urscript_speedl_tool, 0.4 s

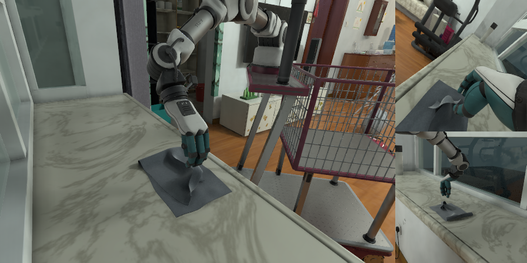R -1 269 451, 0 100 -1, 58 -1 -82, 29, tips 15 25 124, 21 69 125, 4 69 125, -13 70 122. Camera 1020, 2 41 91, 100 -4 0

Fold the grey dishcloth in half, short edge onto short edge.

speedl(in_tool([0.005, -0.049, 0.008, -0.33, -0.11, 1.24]), a=5)
rq_move(110)
set_thumb([0.000, -0.024, 0.000])
set_index([0.000, 0.025, 0.000])
set_middle([0.000, 0.026, 0.000])
set_ring([0.000, 0.024, 0.000])
